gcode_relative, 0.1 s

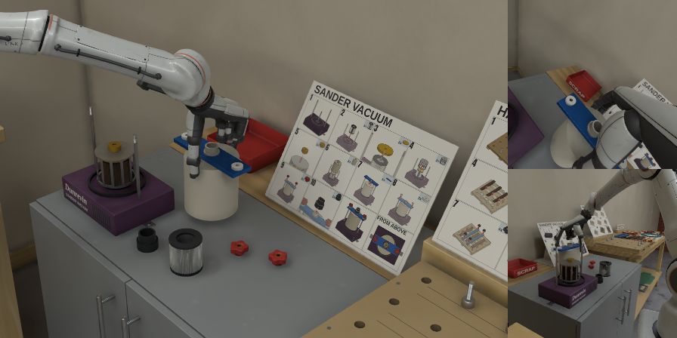R 602 -377 155, -1 1 -100, 100 10 -1, 116, tips 21 -1 177, 34 136 178, 9 136 178, -14 60 80, -31 60 72. Base. Camera -686 -1413 1114, 70 50 -51, 59 -81 1

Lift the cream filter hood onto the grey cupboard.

G91 G1 X-0.3 Y-0.1 Z-5.3 A0.0 B0.0 C0.0 S101.8
